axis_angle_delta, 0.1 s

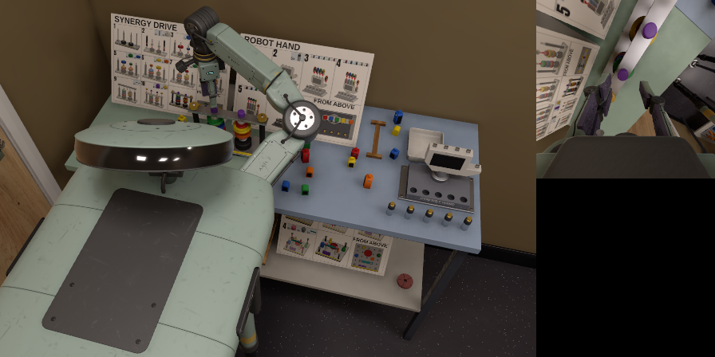R 671 122 209, 0 0 -100, -86 -51 0, 45. Base. Camera -315 -307 1175, 59 15 -79, 25 -97 0

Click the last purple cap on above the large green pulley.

position: -3.7 0.0 3.1; rotation: 0.29 0.92 0.27 0.1
